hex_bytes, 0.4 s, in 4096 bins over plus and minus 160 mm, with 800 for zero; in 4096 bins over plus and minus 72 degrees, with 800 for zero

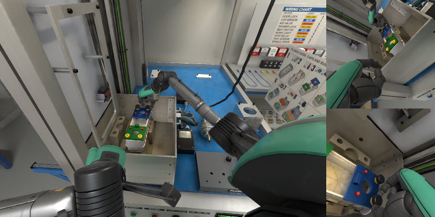R -74 458 631, 5 98 21, -95 -2 30, 9, tips 15 29 124, 15 62 125, 7 44 73, -10 40 65, -21 39 58. L -128 365 198, -35 93 7, 4 9 -100, 0, tips 33 -78 95, 29 -110 121, 5 -40 64, -10 -37 59, -22 -38 54. Base. Head -36 36. Camera 1437, 1 60 80, 100 -1 0

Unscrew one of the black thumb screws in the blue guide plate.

8067F68037467F34E7FFF8058197FD80E7E67F88018027E28018007E080D80D7E1800800800800800800FFF800800800800800800800800800800800800800800800800800800800800
